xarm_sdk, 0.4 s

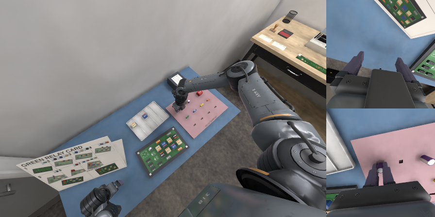R 450 -373 894, 0 0 -100, 2 -100 0, 16. L 276 250 960, 0 0 -100, 17 -99 0, 94. Base. Camera 209 -38 1737, 34 -27 -90, -61 -79 0
right.set_servo_cartesian([450.2, -372.7, 894.4, -180.0, 0.2, 1.4])
right.set_gripper_position(149)
left.set_servo_cartesian([275.5, 250.2, 960.2, -179.9, 0.0, 9.6])
left.set_gripper_position(850)
base.move(0.0, 0.0, 0.0)

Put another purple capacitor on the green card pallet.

right.set_servo_cartesian([448.6, -367.3, 931.5, -179.9, 0.1, 1.3])
right.set_gripper_position(77)
left.set_servo_cartesian([275.7, 250.5, 960.1, -179.9, 0.0, 9.6])
base.move(-0.1, 0.1, 0.0)
